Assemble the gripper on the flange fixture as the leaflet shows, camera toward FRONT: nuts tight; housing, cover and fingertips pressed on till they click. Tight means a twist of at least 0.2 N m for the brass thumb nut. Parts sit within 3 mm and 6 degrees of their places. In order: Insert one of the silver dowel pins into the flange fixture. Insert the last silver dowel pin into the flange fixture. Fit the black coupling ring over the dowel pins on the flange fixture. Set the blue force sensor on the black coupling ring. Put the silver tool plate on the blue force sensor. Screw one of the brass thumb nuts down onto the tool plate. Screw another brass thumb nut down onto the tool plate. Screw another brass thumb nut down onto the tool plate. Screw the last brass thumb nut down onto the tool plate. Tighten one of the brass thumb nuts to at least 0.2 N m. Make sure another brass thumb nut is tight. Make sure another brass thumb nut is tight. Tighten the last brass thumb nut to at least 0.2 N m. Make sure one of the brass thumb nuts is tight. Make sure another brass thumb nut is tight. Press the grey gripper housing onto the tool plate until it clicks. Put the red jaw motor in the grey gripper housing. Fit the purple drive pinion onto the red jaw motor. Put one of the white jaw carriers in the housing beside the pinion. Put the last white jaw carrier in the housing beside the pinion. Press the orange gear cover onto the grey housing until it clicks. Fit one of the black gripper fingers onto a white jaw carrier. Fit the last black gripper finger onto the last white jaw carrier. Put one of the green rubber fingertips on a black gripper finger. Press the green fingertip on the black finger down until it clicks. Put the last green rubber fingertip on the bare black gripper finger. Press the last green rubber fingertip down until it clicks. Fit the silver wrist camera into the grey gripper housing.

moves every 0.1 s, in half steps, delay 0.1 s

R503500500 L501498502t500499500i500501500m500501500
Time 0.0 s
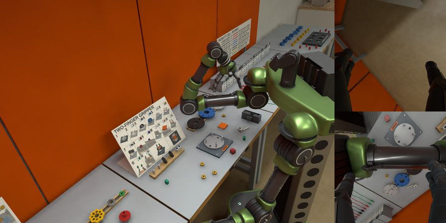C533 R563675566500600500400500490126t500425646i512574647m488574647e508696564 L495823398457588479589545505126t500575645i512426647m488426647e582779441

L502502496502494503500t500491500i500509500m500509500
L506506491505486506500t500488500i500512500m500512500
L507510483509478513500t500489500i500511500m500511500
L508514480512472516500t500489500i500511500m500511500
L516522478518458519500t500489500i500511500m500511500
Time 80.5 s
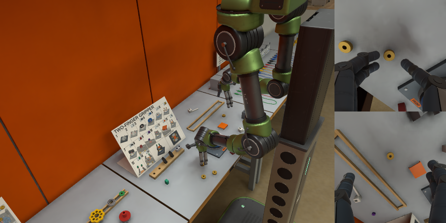C533 R569731622500600500537499407126t500425645i512574646m488574646e623662535 L520754509500600501489499599038t500528646i512473647m488473647e568658431

hold
hold
hold
L500500497
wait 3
L502516499
L502532499
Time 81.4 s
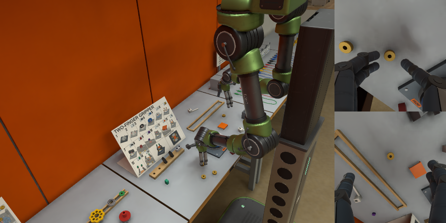C533 R568731622500600500536500407126t500425645i512574646m488574646e623662535 L520754509500600501489499599038t500528646i512473647m488473647e568658431

L500542500
L500542500
L500528500
hold
hold
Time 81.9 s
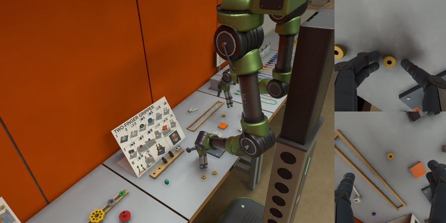C533 R568731622500600500536500407126t500425645i512574646m488574646e623662535 L520761509500600500489500599038t500528646i512473647m488473647e566659433

L500502497
hold
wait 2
Lt500495500i500505500m500505500
hold
Lt500495500
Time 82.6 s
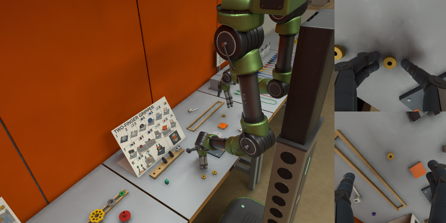C533 R569731622500600500536500407126t500425645i512574646m488574646e623662535 L520761509500600500489500599035t500526646i512475646m488474647e566659433

L502502499t500495500i500505500m500505500
Lt500495500i500505500m500505500
Lt500495500
Lt500495500i500505500m500505500
Lt500495500i500505500m500505500
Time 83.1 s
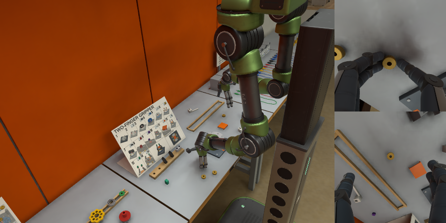C533 R569731622500600500536500407126t500425645i512574646m488574646e623662535 L520761509500600501489499599020t500519645i512482646m488481646e566659433

R502498499 Lt500495500m500505500
Lt500499500i500501500m500501500
Lt500496498i500503499m500502499
Lt500494497i500504498m500503498
Lt500493497i500505498m500504498
L502498499t500494498
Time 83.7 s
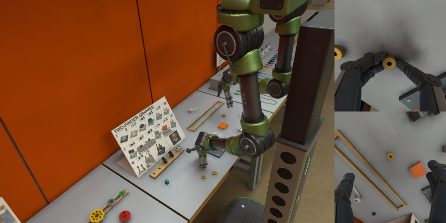C533 R569731622500600500536500407126t500425645i512574646m488574646e623662535 L520761509500600501489499599017t500517645i512484646m488483646e566659433

L503488500499500498500
L508464517
L516440539500504500500
L529424574500508500500
L541420605500512500500
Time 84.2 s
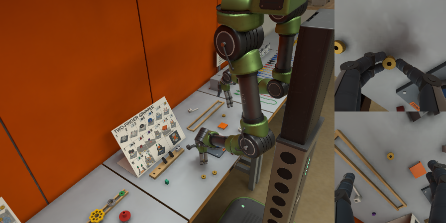C533 R569731622500600500536500407126t500425645i512574646m488574646e623662535 L522754514500600500491500600017t500517645i512484646m488483646e565658431

L553426632500514500500
L558436646500516500500
L562450653502518499500
L563460655502518499500
L560472644502516499500
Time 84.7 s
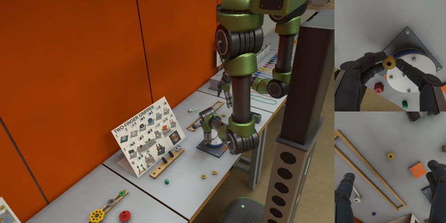C533 R568731622500600500536500407126t500425645i512574646m488574646e623662535 L533742542500600500502500600017t500517645i512484646m488483646e552662444

L553484629502514499500
L541498595502512499500
L527510565
L515510534
L507506515
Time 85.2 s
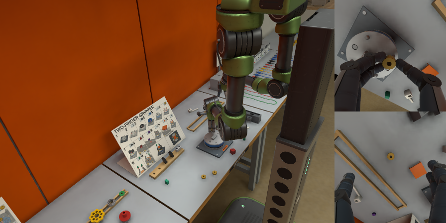C533 R569731622500600500536500407126t500425645i512574646m488574646e623662535 L541742561500600500509500600017t500517645i512484646m488483646e549663461

hold
L502500499
hold
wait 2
L502502499496500501500
L500504500
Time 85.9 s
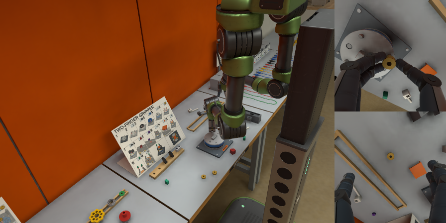C533 R569731622500600500536500407126t500425645i512574646m488574646e623662535 L541742562500600500510500600017t500517645i512484646m488483646e549663462

L500508500
L500510497498500501500
L500512497
L500512497
L502514499
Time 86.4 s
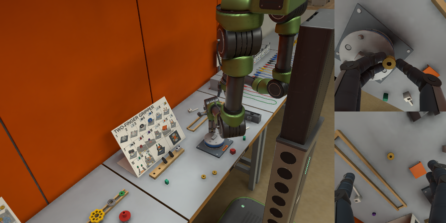C533 R569731622500600500536500407126t500425645i512574646m488574646e623662535 L541744562500600498510502600017t500517645i512484646m488483646e549662463

L502510499
hold
hold
hold
hold
L500500497502532499500t500492498i500507498m500506499
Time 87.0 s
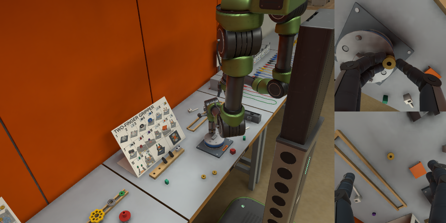C533 R569731622500600500536500407126t500425645i512574646m488574646e623662535 L541746562500600498510502600017t500517645i512484646m488483646e549662464

L502500496502566499500m500507499
L502500496503596497500t500491497m500507498
L502500496503620497500m500506498
L502500496503636497500m500505498
L503500497502648499500
